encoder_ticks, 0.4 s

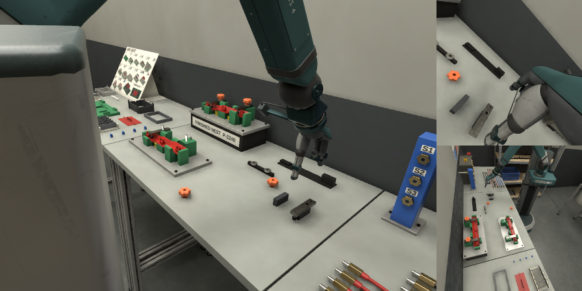R joints 73 37 106 0 0, 247 -559 127, 0 0 -100, 29 -96 0, 66, tips 15 -10 123, 15 99 126, 6 43 74. Torso joints 736. Base. Camera -200 -120 445, 83 -37 -42, -39 -92 3
2879,2466,3257,2050,2047,66,15,-10,123,15,99,126,6,43,74,736,0,0,2048

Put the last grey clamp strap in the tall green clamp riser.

2882,2499,3259,2015,2045,66,15,-10,123,15,103,124,6,43,74,736,0,0,2048
